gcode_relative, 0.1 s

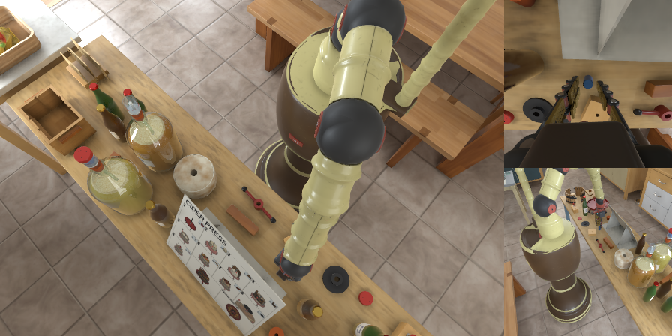R 533 254 59, -1 -1 -100, 1 -100 1, 38. Base. Camera 669 226 1191, -27 -25 -93, -68 74 0

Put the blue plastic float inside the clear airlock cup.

G91 G1 X0.3 Y0.7 Z-4.4
